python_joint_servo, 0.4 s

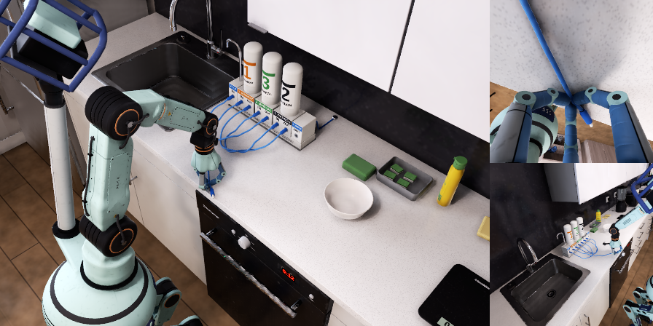R joints -13 -2 124 -9 50 100, 319 55 911, -3 -8 -100, 16 -98 8, 6, tips 0 -10 133, 10 6 134, -9 4 133. Torso joints 160. Base. Camera -201 -886 2080, 41 58 -71, 81 -58 0
arm.servo_j([-0.229, -0.037, 2.173, -0.155, 0.869, 1.739])
arm.gripper.move(0.006)
arm.move_thumb(0.000, -0.010, 0.133)
arm.move_index(0.010, 0.006, 0.134)
arm.move_middle(-0.009, 0.004, 0.133)
torso.move(0.160)
base.move(0.000, 0.000, 0.000)

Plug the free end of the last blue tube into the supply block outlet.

arm.servo_j([-0.228, -0.053, 2.147, -0.150, 0.910, 1.730])
arm.gripper.move(0.000)
arm.move_thumb(0.000, -0.006, 0.130)
arm.move_index(0.002, 0.002, 0.130)
arm.move_middle(-0.003, 0.001, 0.129)
